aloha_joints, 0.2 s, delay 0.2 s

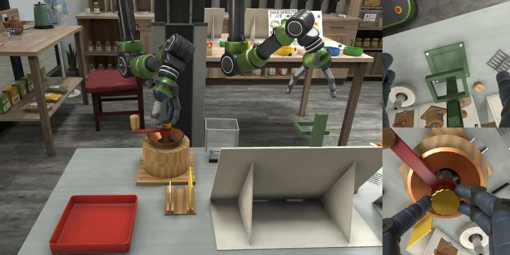R joints -33 3 113 -38 -99 -121, 459 -56 919, 0 0 -100, -78 62 0, 27, tips 0 -25 145, 12 19 146, -12 19 146. L joints 32 -3 133 -23 -96 -152, 365 448 990, 0 0 -100, 36 93 0, 126, tips 0 75 145, 12 -74 147, -12 -74 147. Torso joints 656. Base. Camera 1419 -37 1356, -90 6 -43, 6 100 1
[0.555, -0.054, 2.326, -0.404, -1.674, -2.657, 1.00, 0.000, 0.075, 0.145, 0.012, -0.074, 0.147, -0.012, -0.074, 0.147, -0.575, 0.058, 1.970, -0.666, -1.727, -2.104, 0.21, 0.000, -0.025, 0.145, 0.012, 0.019, 0.146, -0.012, 0.019, 0.146, 0.656, 0.000, 0.000, 0.000]

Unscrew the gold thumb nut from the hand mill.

[0.554, -0.053, 2.325, -0.405, -1.674, -2.656, 1.00, 0.000, 0.075, 0.145, 0.012, -0.074, 0.147, -0.012, -0.074, 0.147, -0.517, -0.018, 2.057, -0.418, -1.467, -2.544, 0.09, 0.000, -0.011, 0.140, 0.012, 0.007, 0.142, -0.012, 0.008, 0.142, 0.656, 0.000, 0.000, 0.000]
